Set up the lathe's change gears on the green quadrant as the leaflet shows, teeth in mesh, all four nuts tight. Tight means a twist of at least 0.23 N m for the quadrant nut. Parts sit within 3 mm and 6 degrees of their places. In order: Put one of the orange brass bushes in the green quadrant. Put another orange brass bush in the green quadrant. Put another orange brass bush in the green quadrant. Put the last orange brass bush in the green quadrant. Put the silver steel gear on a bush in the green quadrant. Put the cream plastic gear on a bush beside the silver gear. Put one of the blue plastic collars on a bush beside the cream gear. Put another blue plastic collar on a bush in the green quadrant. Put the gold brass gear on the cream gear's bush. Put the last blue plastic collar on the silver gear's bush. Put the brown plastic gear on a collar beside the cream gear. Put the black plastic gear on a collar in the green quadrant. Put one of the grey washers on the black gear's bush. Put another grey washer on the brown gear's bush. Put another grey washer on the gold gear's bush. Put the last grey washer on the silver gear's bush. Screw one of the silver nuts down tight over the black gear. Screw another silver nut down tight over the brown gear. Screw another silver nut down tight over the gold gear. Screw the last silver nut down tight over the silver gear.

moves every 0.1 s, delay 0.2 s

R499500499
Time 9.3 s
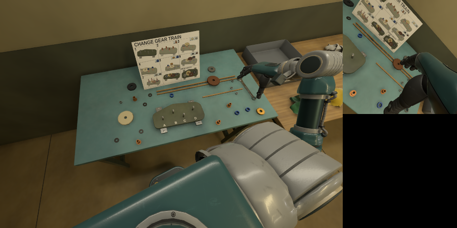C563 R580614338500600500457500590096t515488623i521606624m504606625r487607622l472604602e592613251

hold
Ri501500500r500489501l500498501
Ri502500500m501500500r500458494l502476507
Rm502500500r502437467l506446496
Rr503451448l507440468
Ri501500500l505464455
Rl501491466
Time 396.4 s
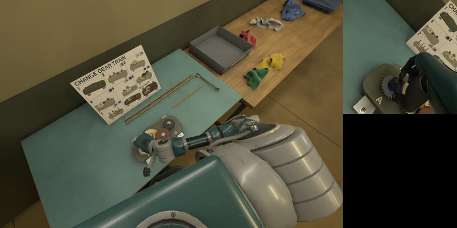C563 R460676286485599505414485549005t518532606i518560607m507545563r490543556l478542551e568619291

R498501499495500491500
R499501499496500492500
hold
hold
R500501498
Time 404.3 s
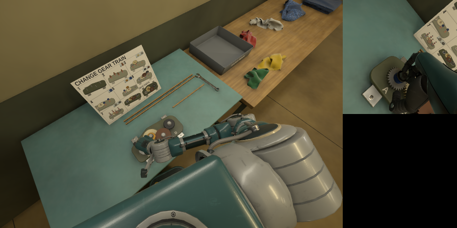C563 R465678283500600500413500549029t516517607i516579608m506543574r490540566l478539560e566620292

R510501497
R511501492i500497500
R509500488
R506500484i500497500
R499500484i500497499
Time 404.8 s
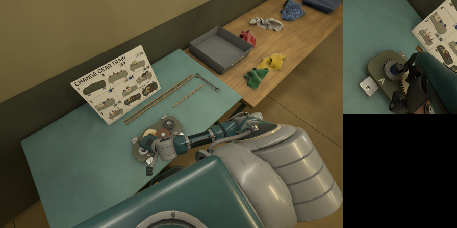C563 R470678284500600500413500550029t516517607i516578608m506543574r490540566l478539560e571617292

R492500485i500497499
R486501486
R481502493e484508503
R482503503i499503502e484505507
R485503509e487502508
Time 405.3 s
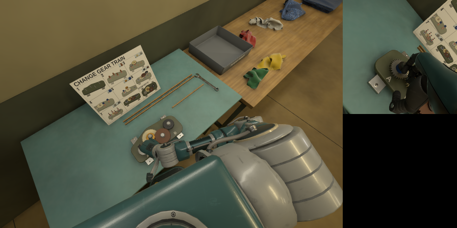C563 R468678278499600500414499550026t516517607i517573606m506543574r490540566l478539560e569619289

R491502512i499504502
R499500513i499504501
R506500510
R509500509i499501500
R510500506
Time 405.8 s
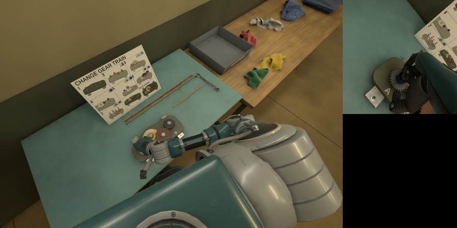C563 R464678282500600499413500549028t516517607i516577608m506543574r490540566l478539560e565620292

R510500502
R510501497i500497500
R510500492
R509500488i500497500
R505500485
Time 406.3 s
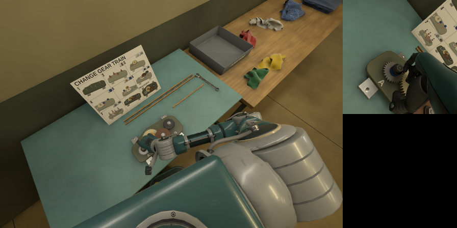C563 R469678285500600500413500550029t516517607i516578608m506543574r490540566l478539560e570617292

R500500484
R492501484
R486502488500499499500
R482503496e484507503
R482504504i499503501
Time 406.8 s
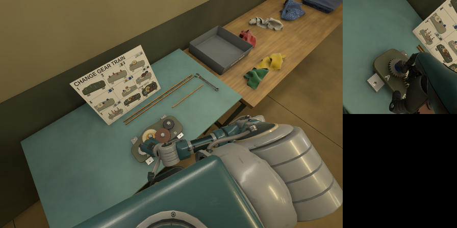C563 R470677279499600500414499550026t516517607i516574607m506543574r490540566l478539560e571618289

R484504510i499504501
R490502513
R499500512i499503501
R505500509
R505500504
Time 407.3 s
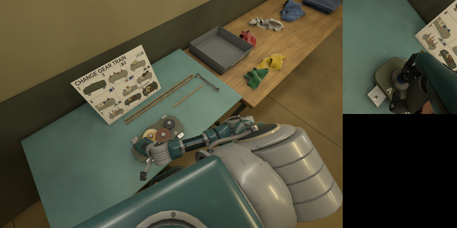C563 R463678281500600500413500549027t516517607i516576607m506543574r490540566l478539560e565621291

Ri499500500
hold
Ri500498500
R502501500
R506501501i500497500
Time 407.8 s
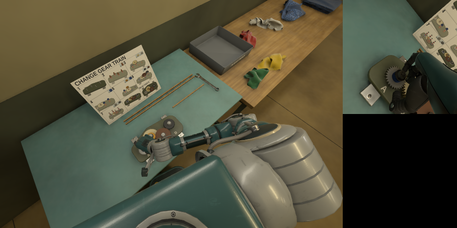C563 R465678284500600500413500550029t516517607i516579608m506543574r490540566l478539560e566620292

R509501501
R511501500i500496500
R511501496
R512500491i500495500
R510500487
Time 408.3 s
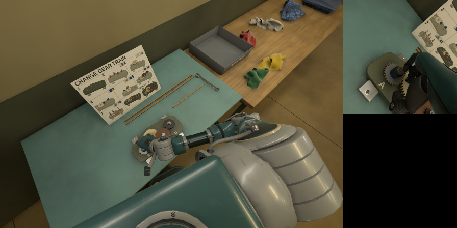C563 R468678285500600500413500550029t516517607i516579608m506543574r490540566l478539560e569618292

R505500484i500497499
R499500483
R492501485
R487502490i499501501e488507500
R484503497
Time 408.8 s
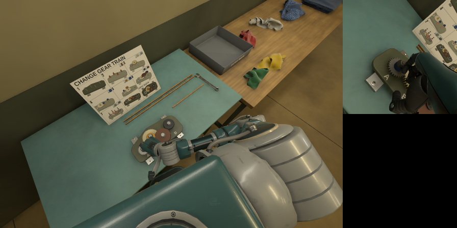C563 R471678280500600500414500550027t516517607i516574607m506543574r490540566l478539560e572618289

R484502504i499503501
R485502508i499504501
R490501510i499505501
R499500512
R506499511i499503501
